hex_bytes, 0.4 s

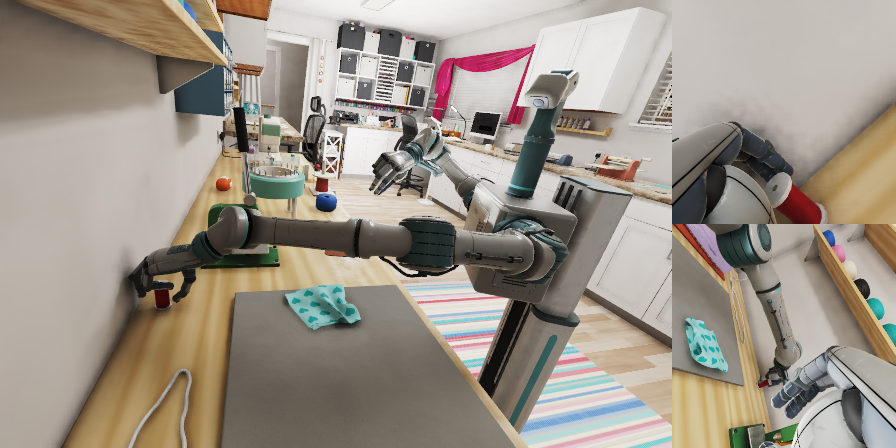R 141 212 809, -56 82 -6, -42 -35 -83, 30, tips 15 25 122, 24 70 123, 6 70 123, -8 31 79, -18 32 70. L -311 394 510, -28 96 -6, 94 29 16, 47, tips 15 -17 122, 24 -80 123, 6 -78 123, -9 -31 78, -19 -32 71. Camera 431, 4 37 93, 99 -11 0

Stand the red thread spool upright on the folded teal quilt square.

800800800800800800ACE8008008008008008008008008008008008008008008008008008008008008008F18028388008008448007FF84D800800800800800800800
